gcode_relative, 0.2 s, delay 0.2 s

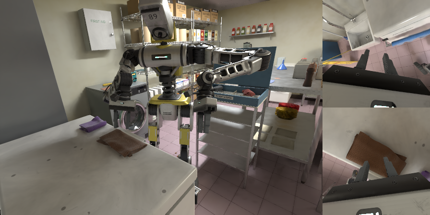R 471 -98 949, 26 -9 -96, 29 -94 16, 42. L 460 262 954, 49 -1 -87, -76 -49 -43, 40. Base. Camera 1042 289 1266, -89 -30 -34, -29 95 -6

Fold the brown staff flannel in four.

T1 G91 G1 X4.8 Y9.5 Z-5.4 A1.5 B2.4 C-6.4 S42.2
